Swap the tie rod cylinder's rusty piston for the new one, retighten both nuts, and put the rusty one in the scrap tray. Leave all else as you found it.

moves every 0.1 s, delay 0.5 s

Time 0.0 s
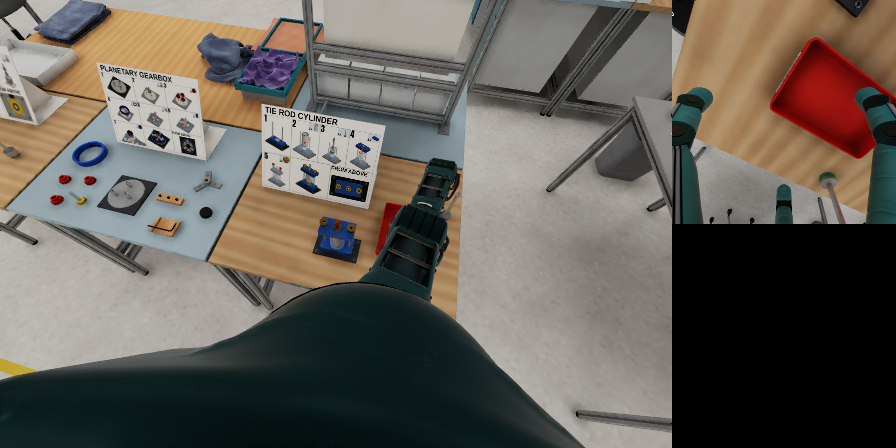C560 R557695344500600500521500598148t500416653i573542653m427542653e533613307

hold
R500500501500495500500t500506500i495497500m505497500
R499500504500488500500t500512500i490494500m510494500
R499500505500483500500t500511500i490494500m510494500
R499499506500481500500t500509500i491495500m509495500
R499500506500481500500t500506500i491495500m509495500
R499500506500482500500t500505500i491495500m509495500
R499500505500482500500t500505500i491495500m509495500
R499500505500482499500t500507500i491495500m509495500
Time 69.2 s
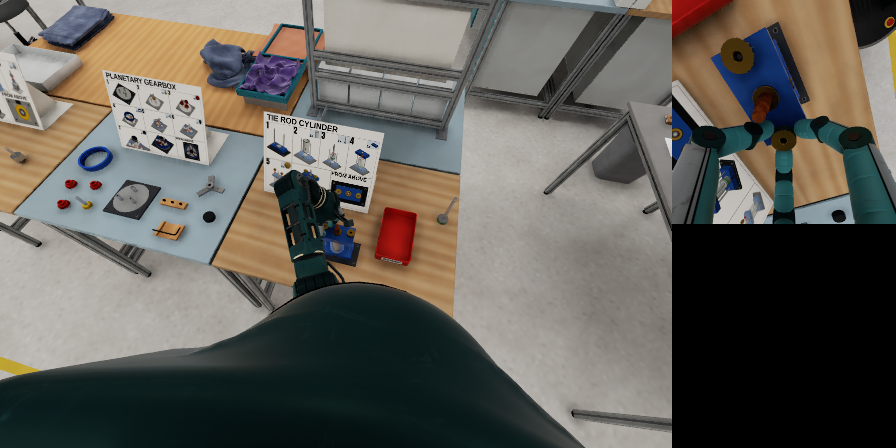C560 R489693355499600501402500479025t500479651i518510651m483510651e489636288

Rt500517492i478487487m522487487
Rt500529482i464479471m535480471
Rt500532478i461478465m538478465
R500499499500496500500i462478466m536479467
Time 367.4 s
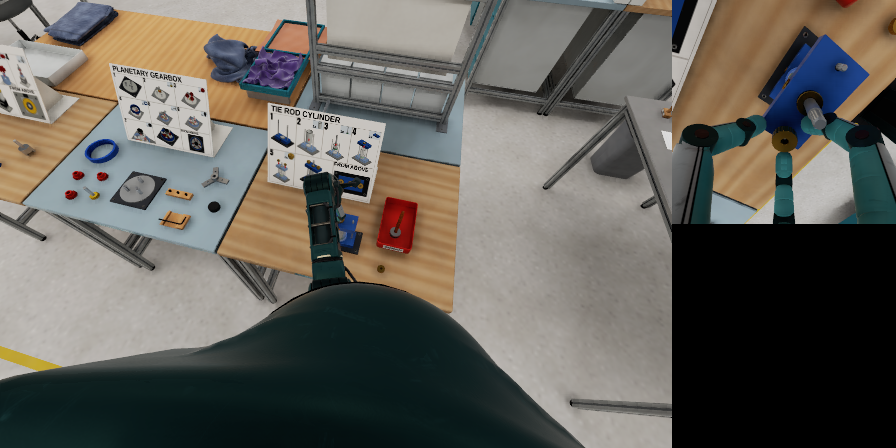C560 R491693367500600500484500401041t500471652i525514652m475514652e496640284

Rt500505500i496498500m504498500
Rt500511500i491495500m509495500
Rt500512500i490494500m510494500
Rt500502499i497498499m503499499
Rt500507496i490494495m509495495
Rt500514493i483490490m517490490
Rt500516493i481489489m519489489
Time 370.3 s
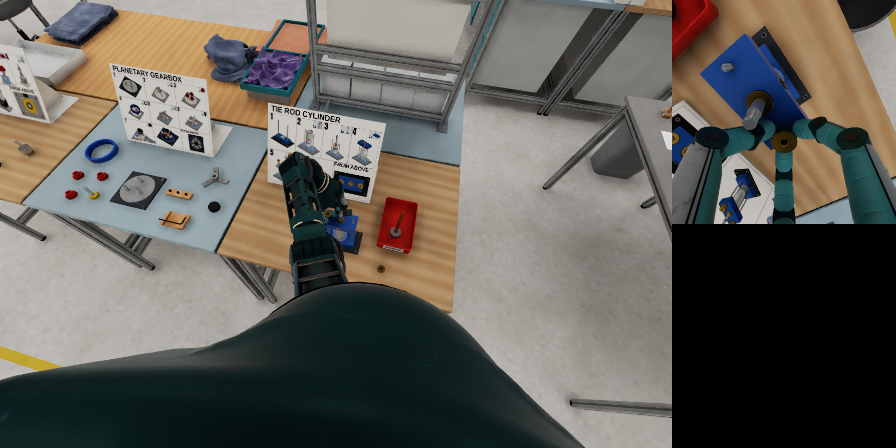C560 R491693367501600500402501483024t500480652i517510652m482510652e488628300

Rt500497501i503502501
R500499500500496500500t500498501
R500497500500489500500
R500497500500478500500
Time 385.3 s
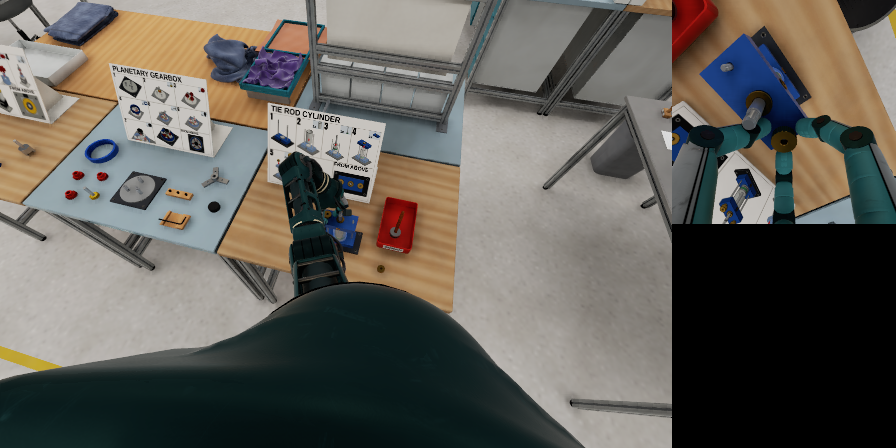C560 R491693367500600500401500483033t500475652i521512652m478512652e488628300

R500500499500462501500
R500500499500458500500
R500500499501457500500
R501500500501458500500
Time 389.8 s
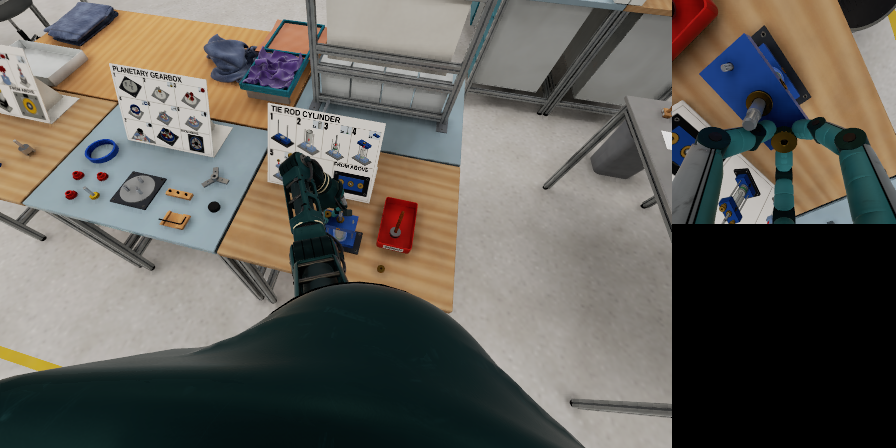C560 R491694367500600500402500482022t500481652i517510652m483510652e488628300

Ri506504500
hold
R500500499
R500498499500497500500m499501500
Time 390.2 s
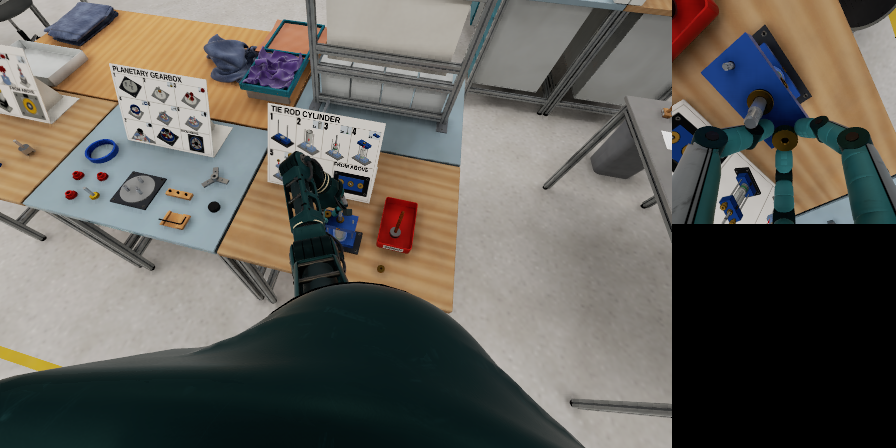C560 R491693367500600500402500482028t500478652i519511652m481511652e488628300

R500493499500493500500
R500484500500491500500
R500476500500490500500
R500472500500489500500
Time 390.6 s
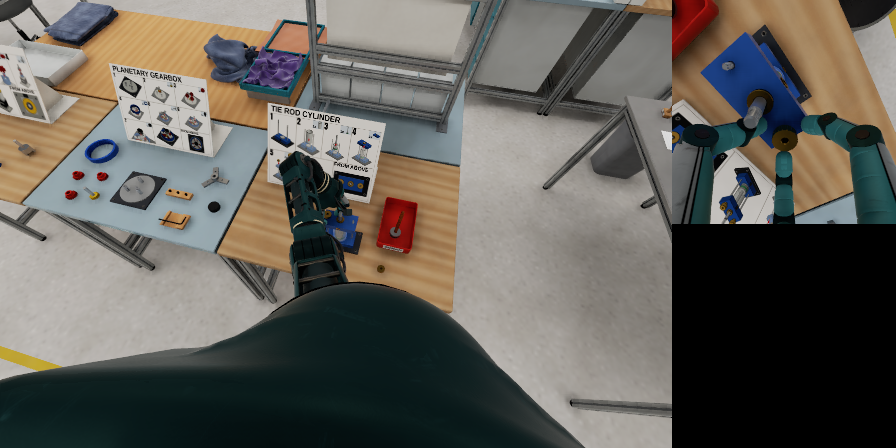C560 R491693367500600500402500483041t500472652i525514652m476514652e488628300

R500473500500490500500
R500484500499494500500
R500495500
hold
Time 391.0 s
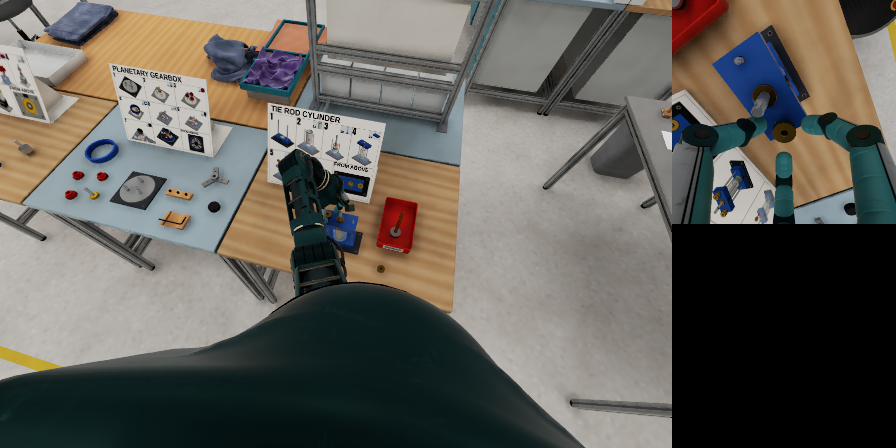C560 R491688367500600500404500472041t500471652i525515652m475515652e488630298

hold
hold
R510499489
R520498478500501500500
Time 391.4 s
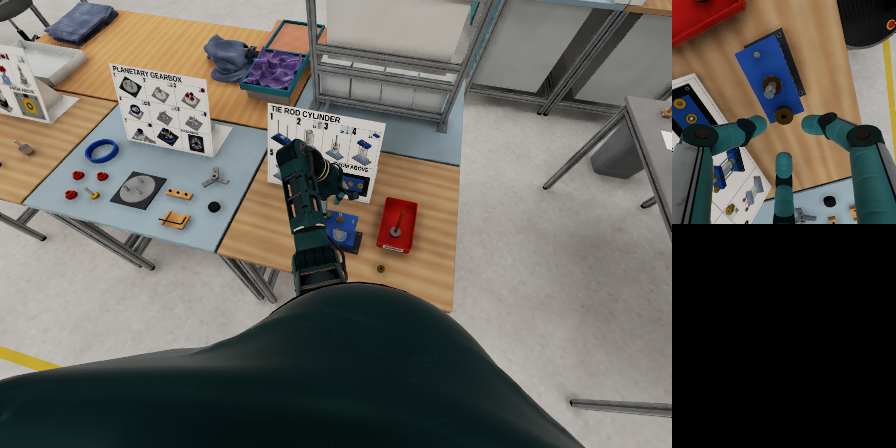C560 R491679367500600500408500461041t500471652i525515652m475515652e489631296

R525498474
R526498475500502500500
R529504477
R531509479500502500500
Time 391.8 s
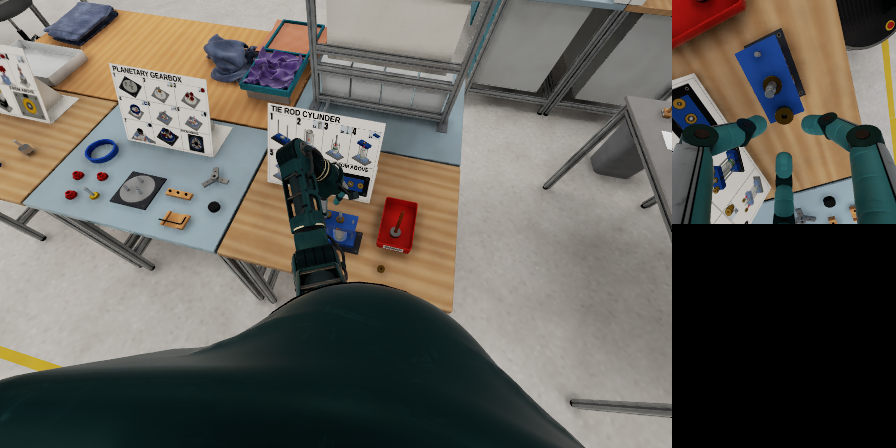C560 R491679366500600500408500461041t500471652i525515652m475515652e489631296

R532512480
R532512480500502499500
R532512480
R532512480500501500500
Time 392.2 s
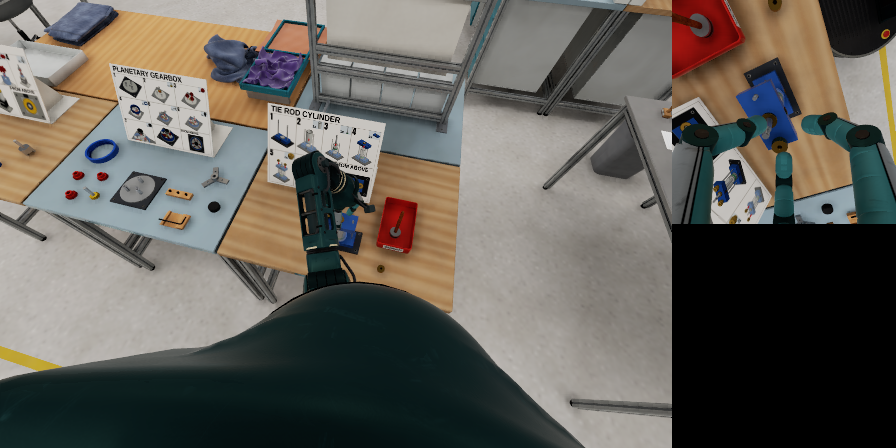C560 R504679355500600500407500463041t500471652i525515652m475515652e495639285

R532512480500502500500
R531513481
R524522485500502499500
R516532489
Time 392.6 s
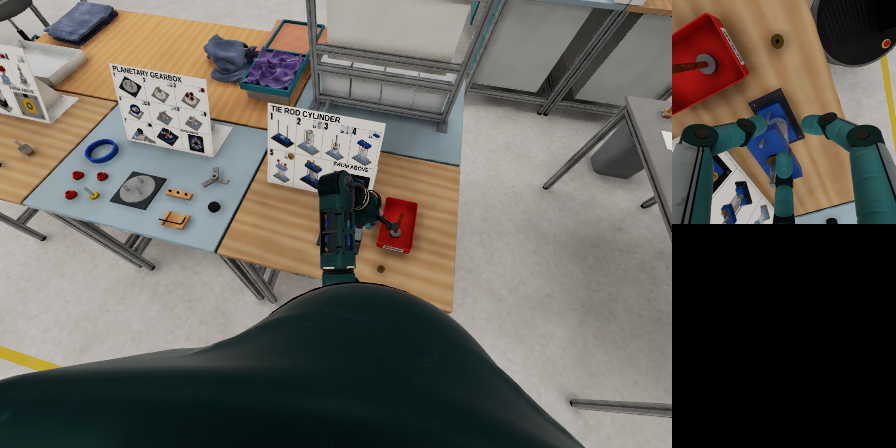C560 R516684347500600500406500466041t500471652i525515652m475515652e500642278

R512538491
R511537493500501500500
R507533495
R503528498
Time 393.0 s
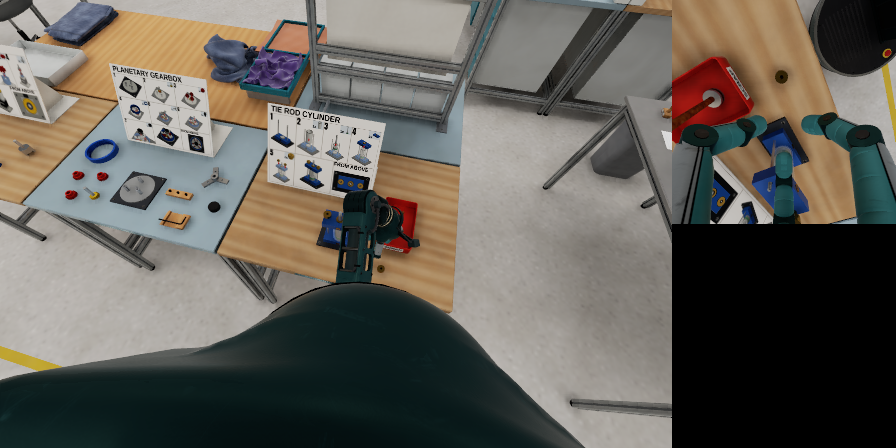C560 R531691338500600500405500468041t500471652i525515652m475515652e504646268

R501525500
R500524501
R500525500
R500524499
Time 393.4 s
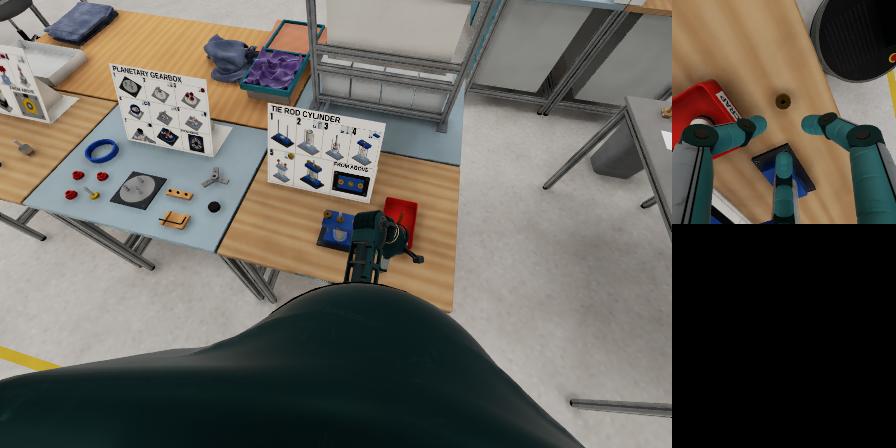C560 R535707335500600500405499469042t500471652i525515652m475515652e505647265

R500515499
hold
hold
hold
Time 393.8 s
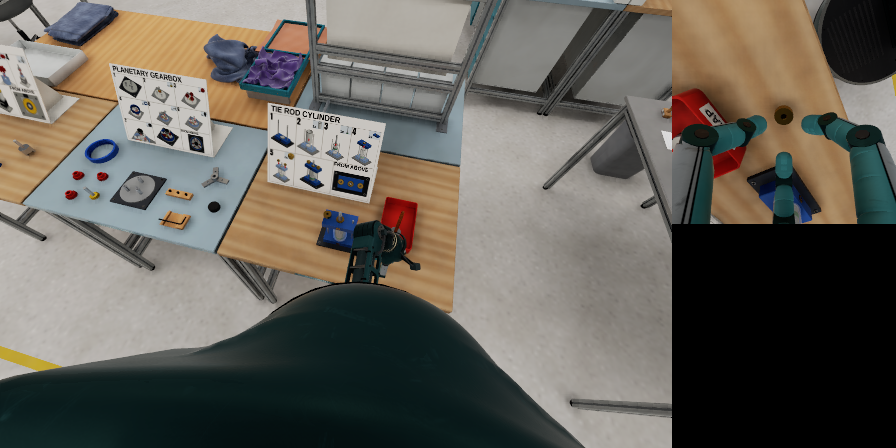C560 R535718335500600500405500469042t500471652i525515652m475515652e505646266

R500505500t500501500i498499500m501499500
R501510500i497498499m503498499
R501511500t500508498i489494496m510494496
R500510500t500499500i500500501m500500501
R500509500t500506498i492496497m507496497
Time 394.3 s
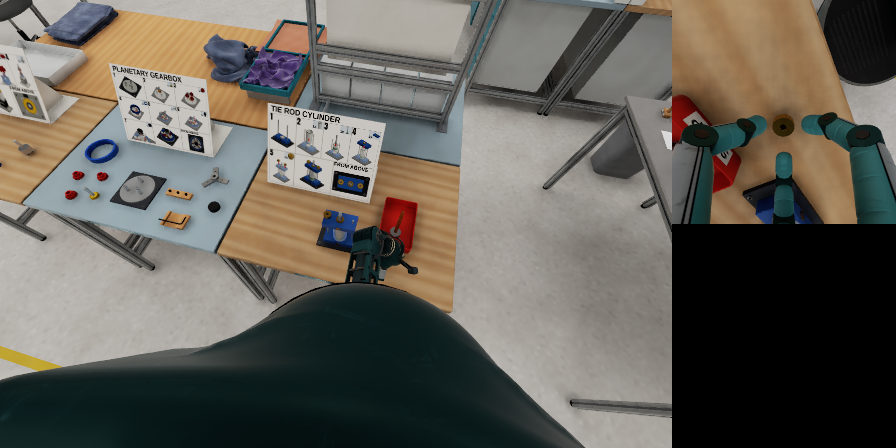C560 R535722335500600500405500469042t500471652i525515652m475515652e505646267

R500507500t500498501i504502502m497502502
R500504500t500504499i495497498m504498498
Rt500497502i505503503m496502503
Ri504502502m497502502
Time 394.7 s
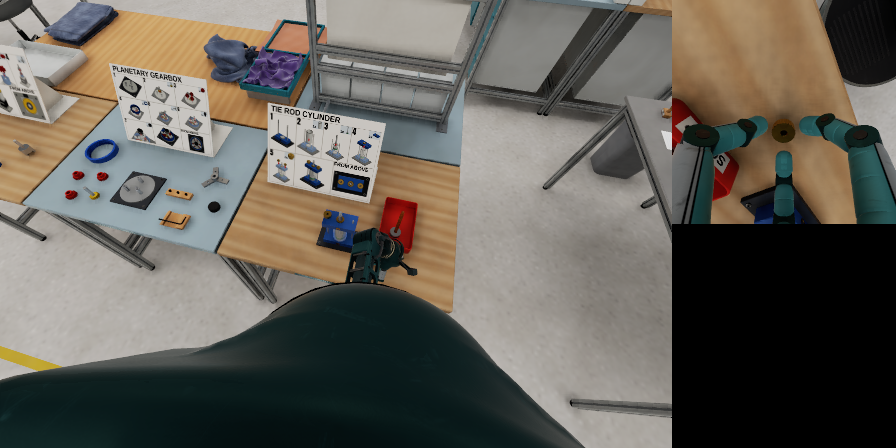C560 R536726335500600500405500469030t500475651i519511650m480511650e506646269

hold
Rt500502500i498499500m501499500
Rt500508500i495497500m504498500
Rt500505500
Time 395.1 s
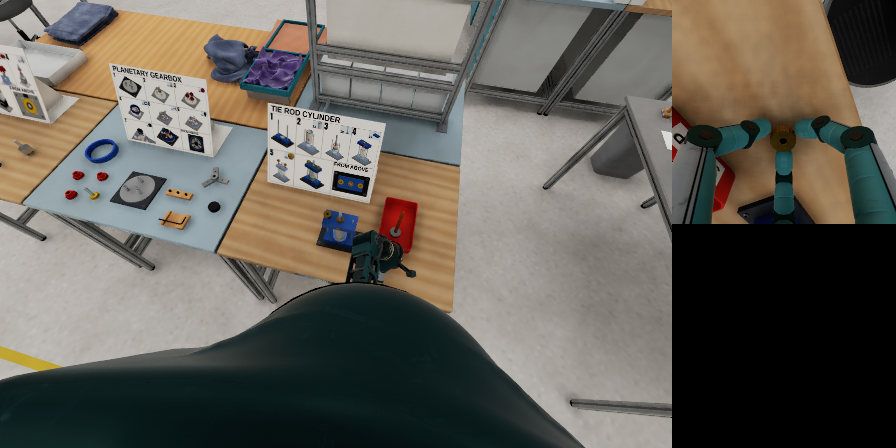C560 R536728335500600500405500469030t500476651i519511651m480511651e506645270

Rt500505500i496497500m504498500
Rt500505500i495497500m504498500
Rm504498500
Rt500503498i495497497m504497498
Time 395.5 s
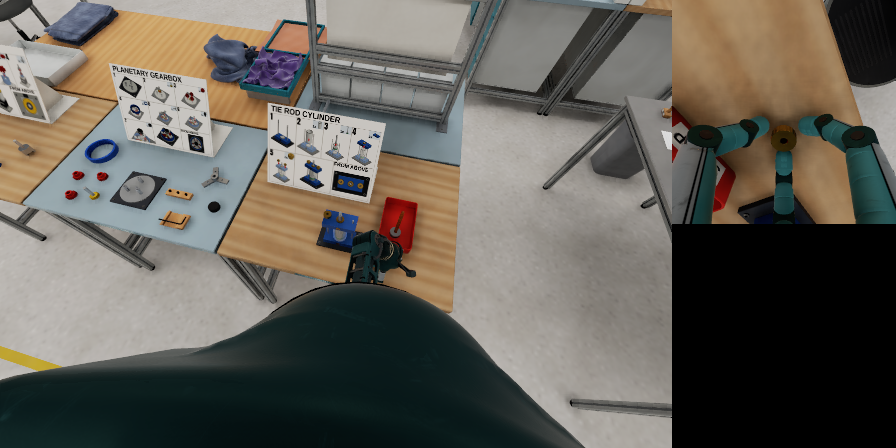C560 R536728335500600500405500469033t500475652i521512653m479512652e506645270

Rt500510494i486492491m513492492
Rt500516491i478488486m521488487
Rt500512494i484491491m515492492
Rt500512494i484491491m515491492
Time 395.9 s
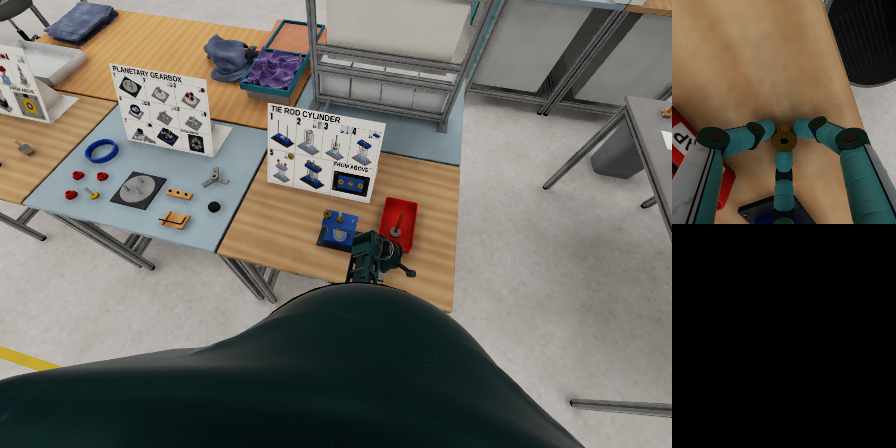C560 R536728335500600500405500469023t500481653i517510653m483510653e506645270

hold
hold
R500496500
R500491500
R500484500
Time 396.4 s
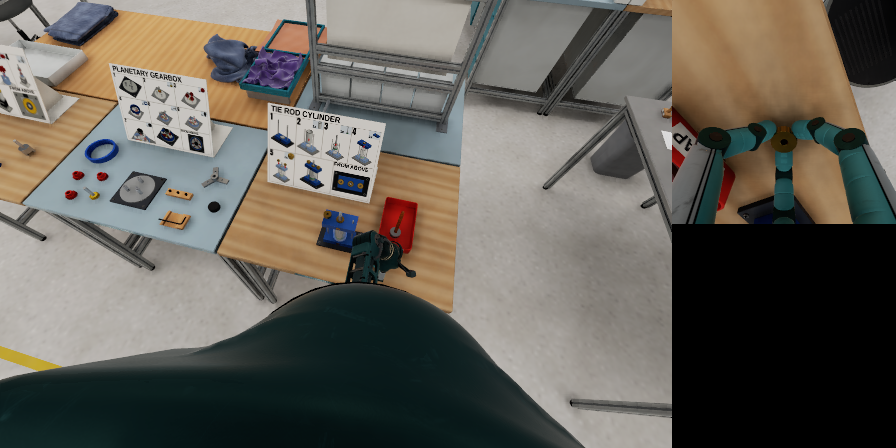C560 R536728335500600500405500469020t500482652i516509652m484509652e506645270

R500479500
R500486500
R500495500
hold
hold
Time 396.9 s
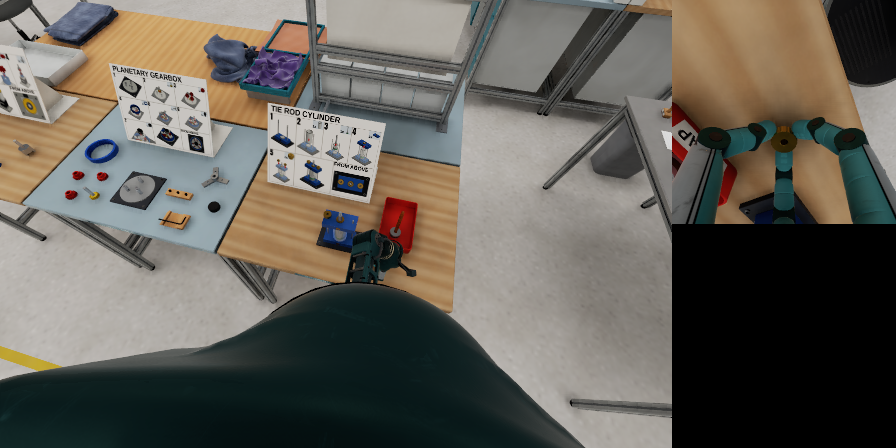C560 R536726335500600500405500469020t500482652i516509652m484509652e506646268

hold
hold
R500488500
R500476500
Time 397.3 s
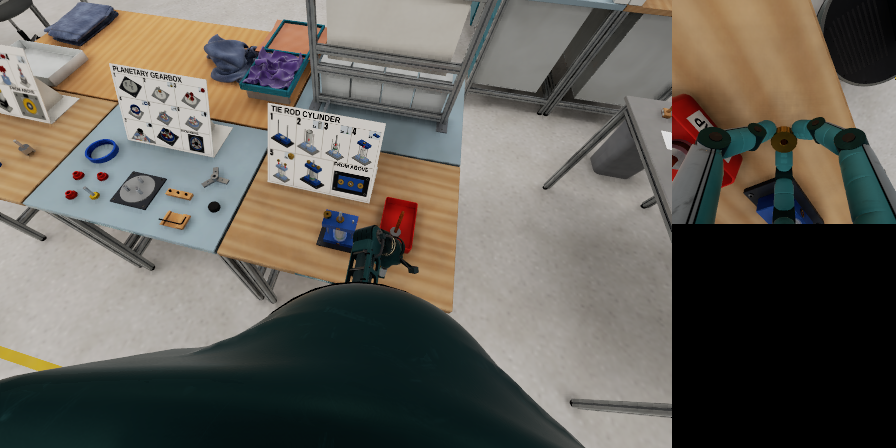C560 R536721335500600500405500469020t500482652i516509652m484509652e505646267

R499471501
R498471501i484490491m515491491
R498472501t500514493i482489489m518490489
R498472501t500512494i484490491m515491491
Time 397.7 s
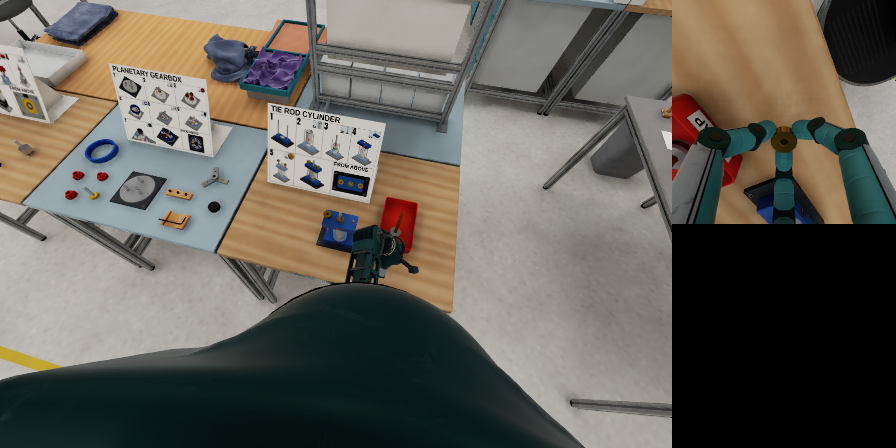C560 R536719335500600500405500470020t500482652i516509652m484509652e505646267

R496471506
R493469511500499500500m515491492
R492469514i484490491
R491471515499499500500i484490491
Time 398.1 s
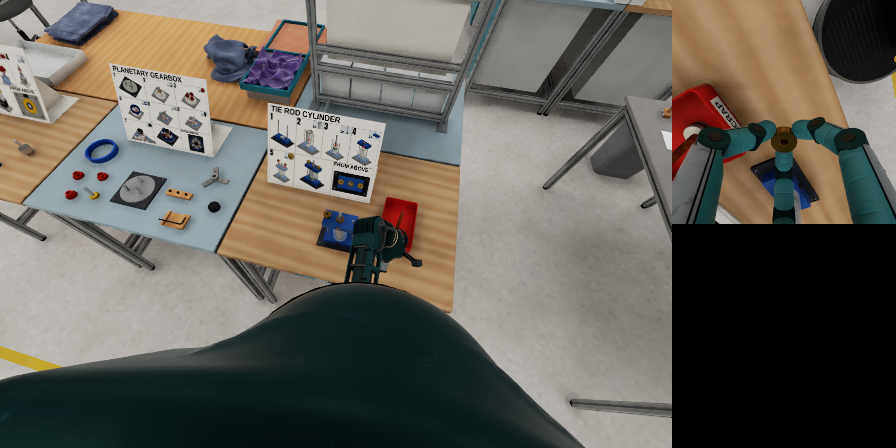C560 R535708335500600500405500469020t500482652i516509652m484509652e505647265

R485480519499499500500
R479489524500498500500
R476493526
R475493526500499501500
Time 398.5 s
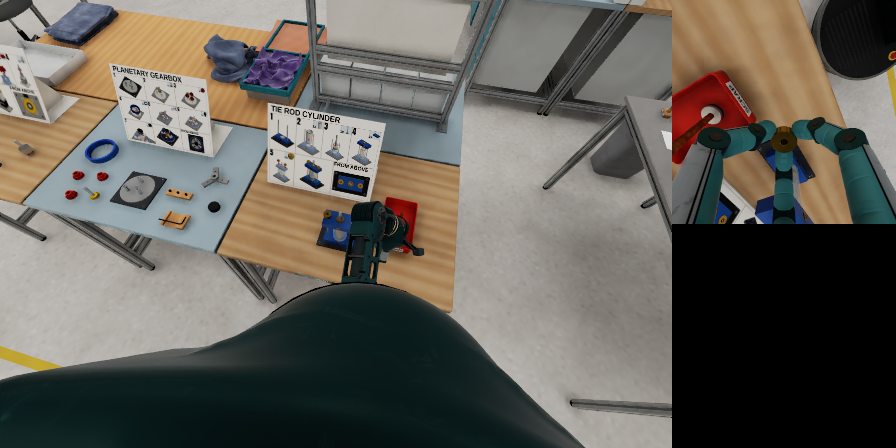C560 R533695338500600501405500469020t500482652i516509652m484509652e505646267

R475494526500498501500
R476495525500498500500
R478498521
R482501516i484490491
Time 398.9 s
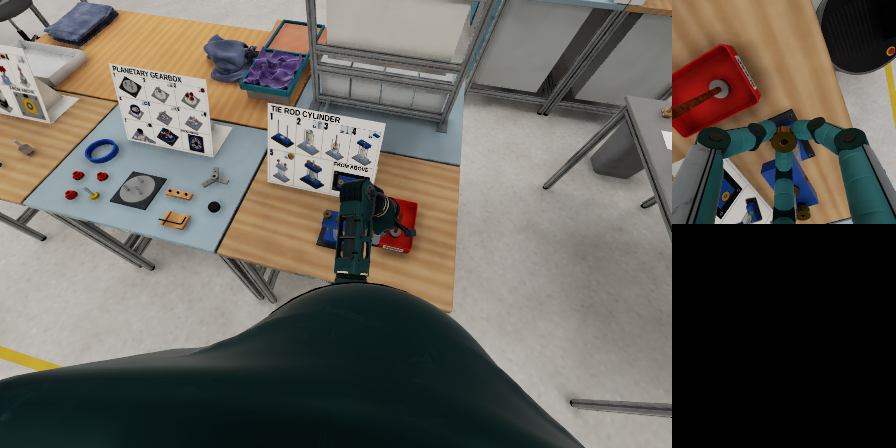C560 R524687349500600500406500467020t500482652i516509652m484509652e503642278

R490506509i484490491
R497508503i484490491
R500505500i484490491
hold
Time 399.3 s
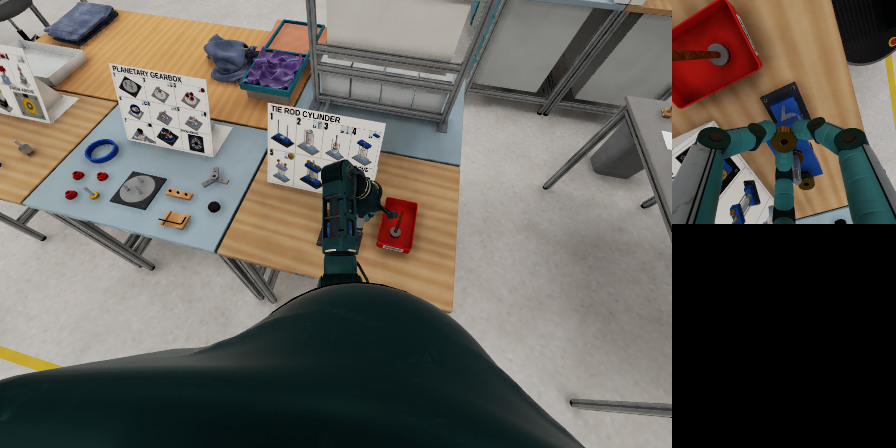C560 R515685358500600500406500465020t500482652i516509652m484509652e500639286

hold
hold
R501503499
R502505499500499500500
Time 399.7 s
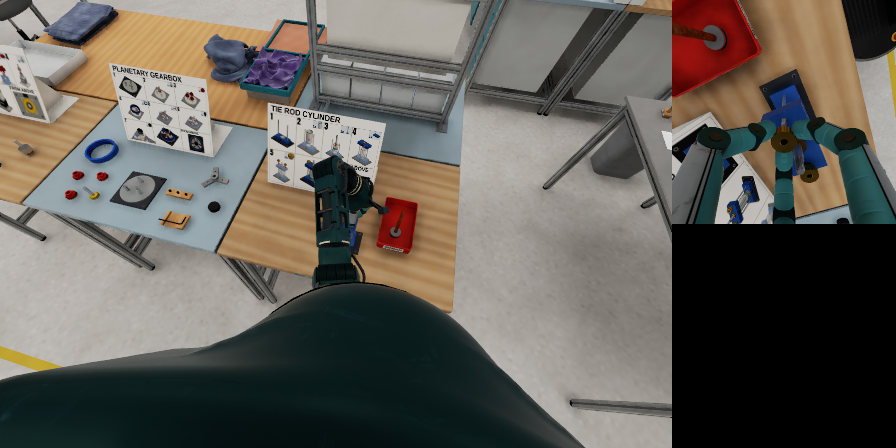C560 R511688361500600500406500465020t500482652i516509652m484509652e498636290

R501505499
R501503500
R500503500
R500502500
R500502500
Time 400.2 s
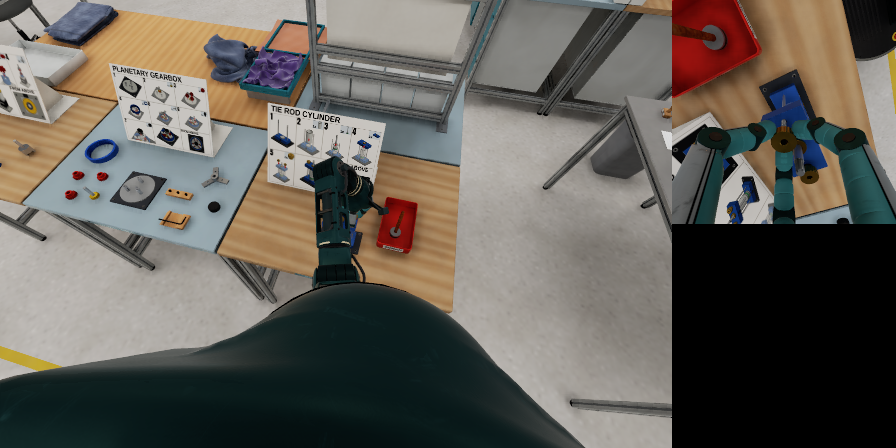C560 R511689361500600500406500465020t500482652i516509652m484509652e498637289

R500503500
R500503499
R500502499
hold
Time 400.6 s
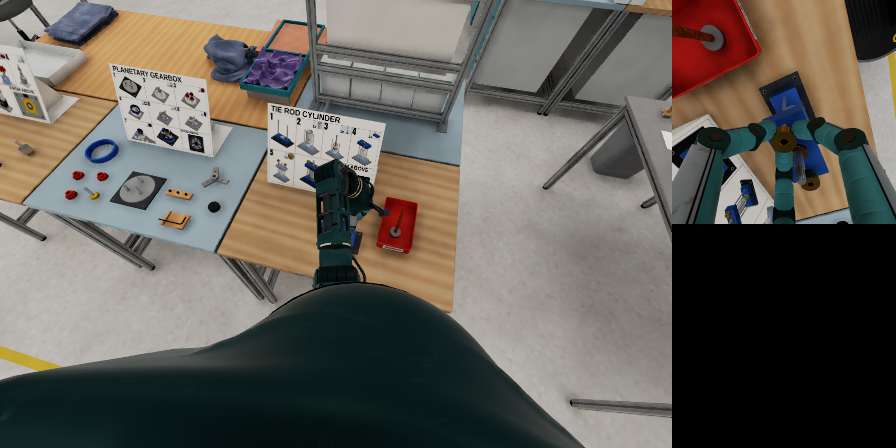C560 R512690361500600500407500464020t500482652i516509652m484509652e498637289

Rt500514493i482488489m518489490
Rt500516492i480487487m520488488
Rt500518491i478486485m522487486
Ri478486485
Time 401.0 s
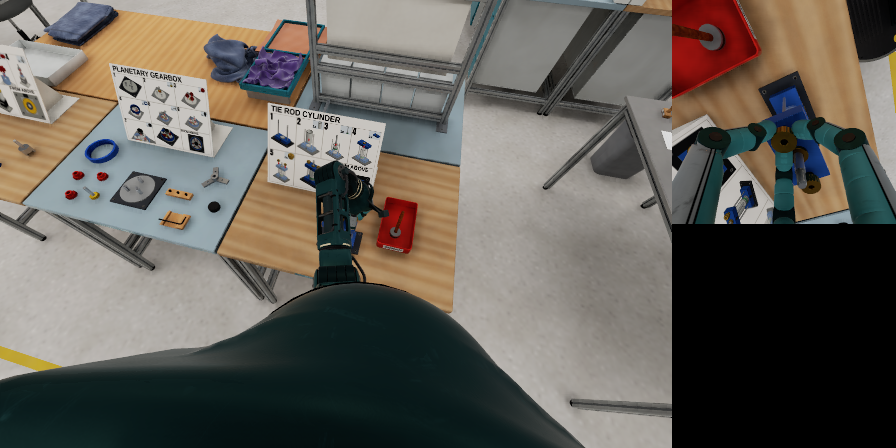C560 R512691361500600500407500464020t500482652i516509652m484509652e498637289

R501502500i478486486
R500503500i478486486
R500504500
R501503500
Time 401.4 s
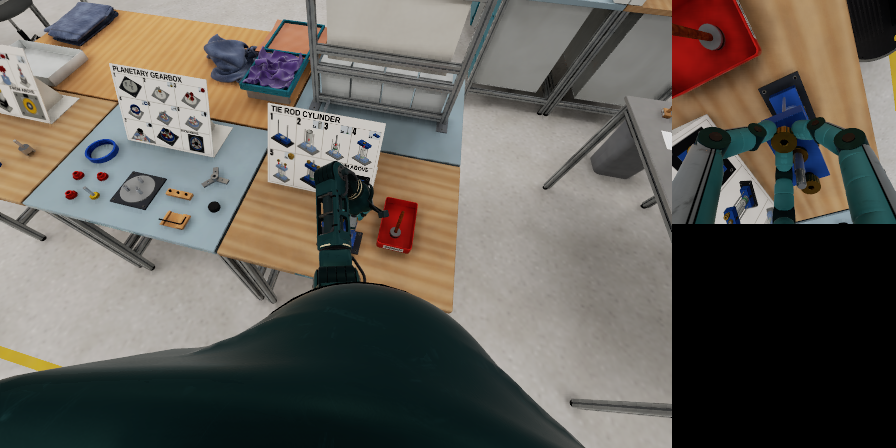C560 R512691361500600500407500464019t500482652i515509652m484509651e498637289

R501502500t500512494i485490491m515491491
R501501499t500514493i483489490m517489490
Rt500516492i480487488m520488488
R501501499t500518491i478486486m522487486
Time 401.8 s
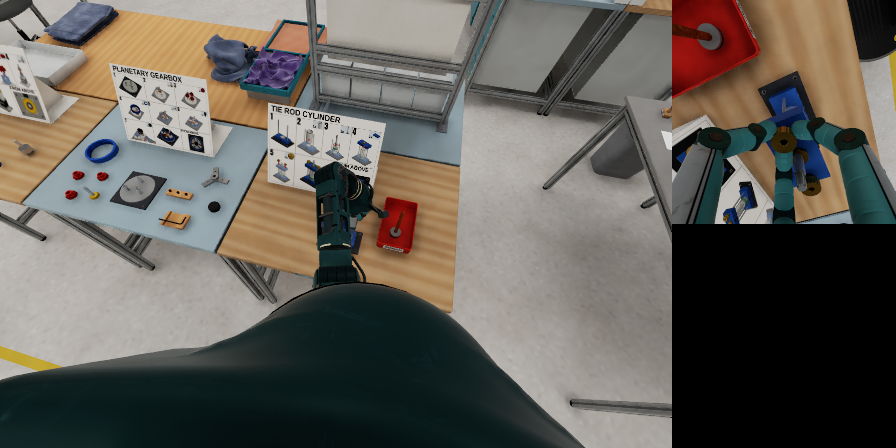C560 R512692361500600500407500464019t500482652i515509652m484509651e498637289

Ri478486486m522487486
Ri478486486m522487486
R501500499500502500500i478486486m522487486
R501501499500511500500
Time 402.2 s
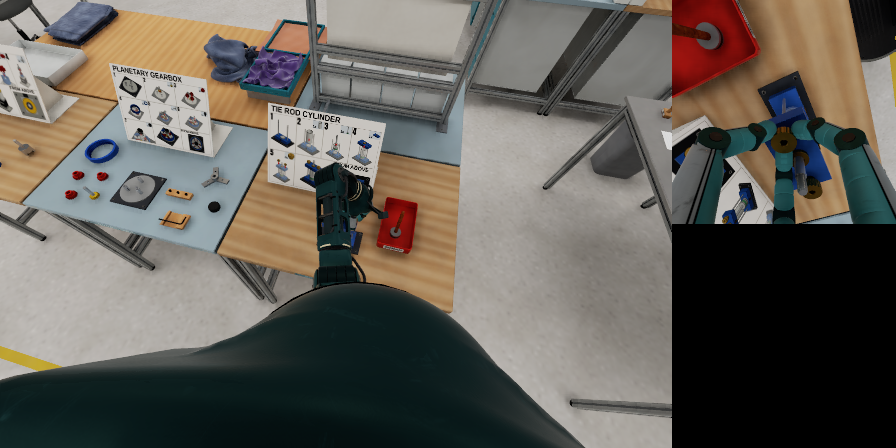C560 R512693361500600500407500464020t500482652i515509652m484509652e498637289

R501501499500522500500
R501500499500527500500
R501501499499528500500
R501501500499527500500
R500500500500527500500
R500500499500528500500
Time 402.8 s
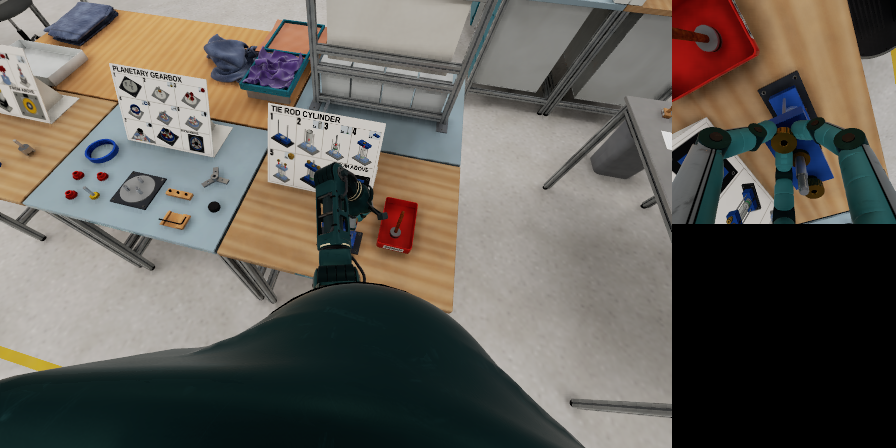C560 R512693361500600500403500474019t500483651i515509651m484509651e498635291

R501500500499528500500
R501500500499527500500t500512494i485490491m516490491
R501500500500527500500t500514494i483489490m518489490
R501501499500527500500t500515492i480487488m520488488
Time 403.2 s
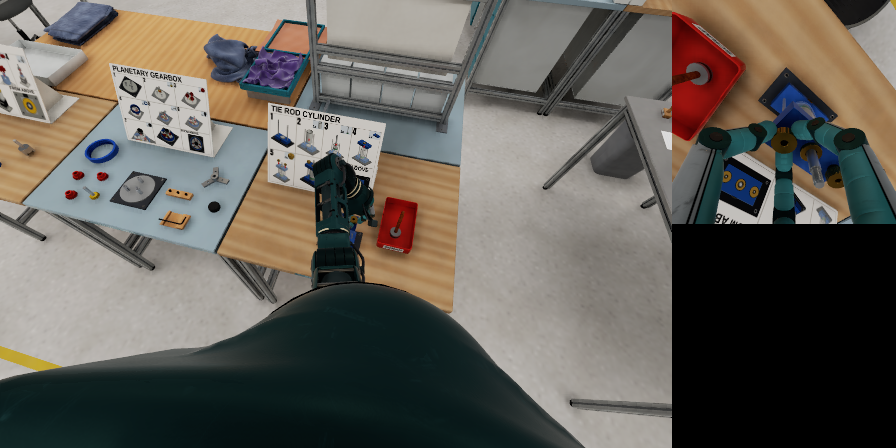C560 R512693361500600500400500510019t500483651i515509652m484509651e498631297

R501501499500525500500t500517491i478486486m522487486
R501500499499516500500i478486486m522487486
Ri478486486m522487486
R501501499500501501500i478486486m522487486
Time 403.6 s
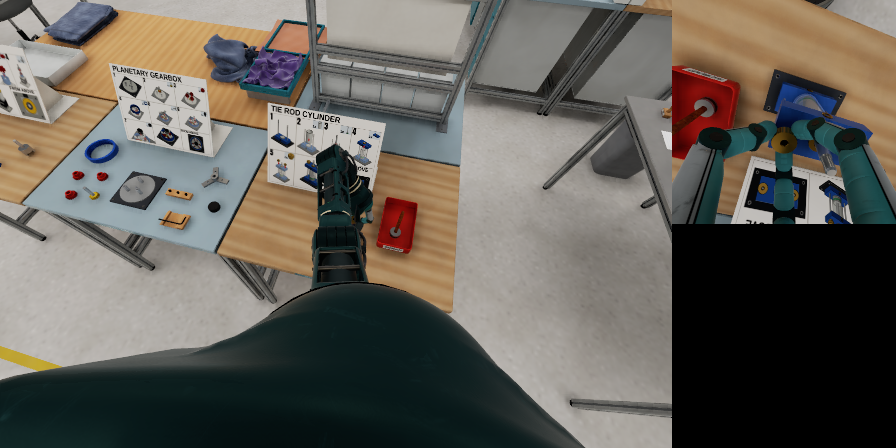C560 R511693361500600500416500554020t500483652i515509652m484509651e499622307

hold
hold
Rt500513494i483489490m517490490
Rt500504498i494496497m506496497
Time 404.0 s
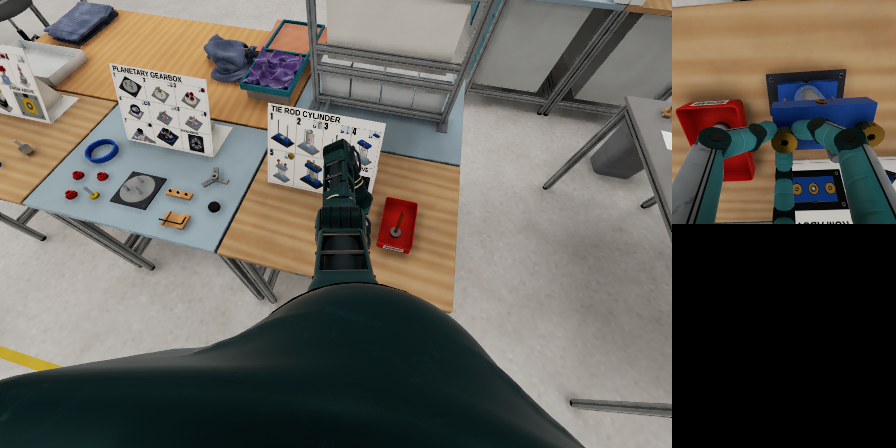C560 R511693361501600500434501575019t500483651i515509652m484509651e500617311

Rt500499500i501500500m499500500
Rt500499500
Rt500498500i501501500m499501500
R500501500t500497500i501501500m499501500
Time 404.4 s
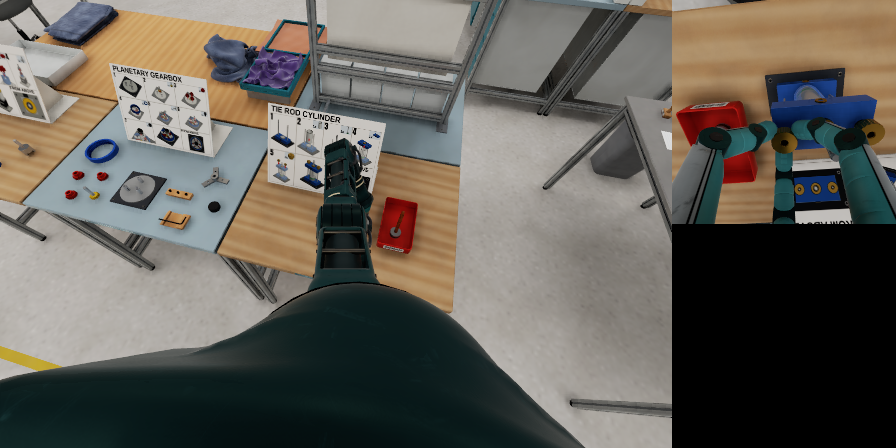C560 R511693361500600500435500576020t500483651i516509652m484509651e500617311

Rt500494500i505503500m496503500
Rt500492501i508505500m492504500
Rt500493501i507504500
Ri504502500m496502500
hold
Rt500499500
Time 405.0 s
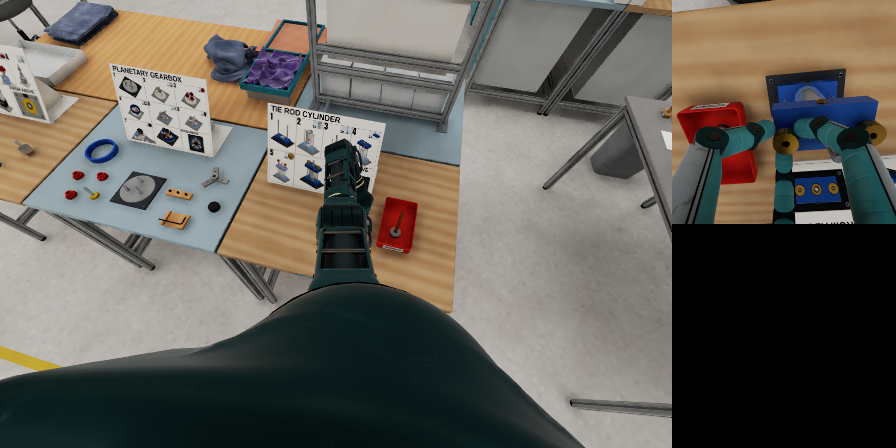C560 R511693361500600500435500576026t500480652i518511652m481511652e500617312

R500499500500498500500t500499500
R500497501500492500500
R500496501500484500500
R500497500500472500500
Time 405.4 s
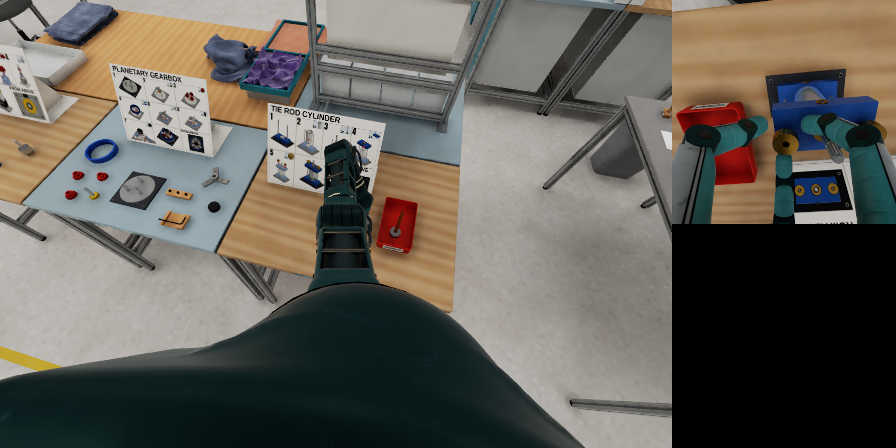C560 R511693361500600500435500576042t500472653i525515652m474515652e500617312

R500498499500463500500
R500499499500459500500
R500500500501458500500
R500501499501458500500
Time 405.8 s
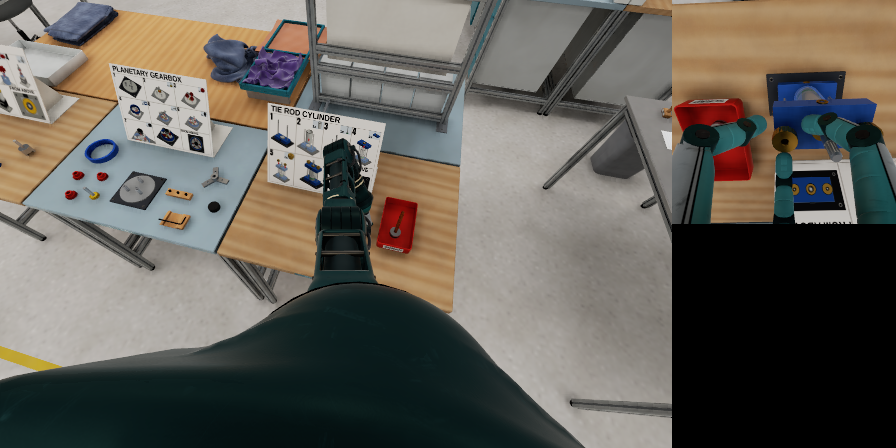C560 R511692361500600500426500567042t500471653i525515652m474515652e499619309

R500501499500460499500
R500501500500468499500
R500503500500478500500
R500503500501488500500
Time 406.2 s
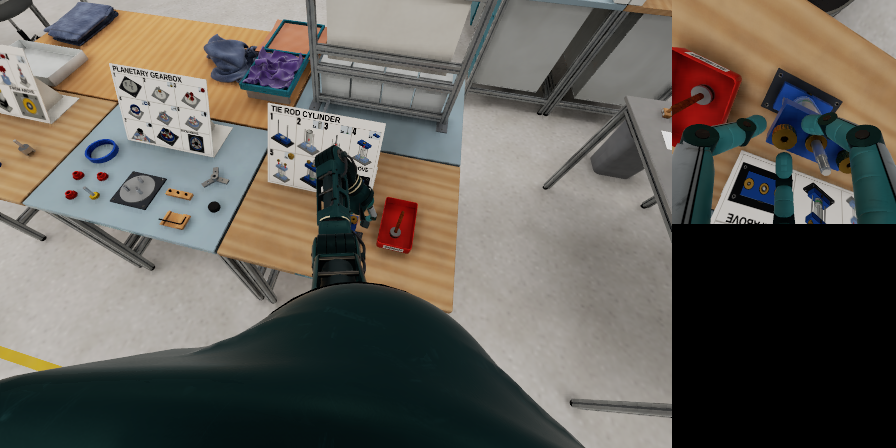C560 R511692361499600500403500522042t500471653i525515652m474515652e498627302

hold
hold
hold
hold
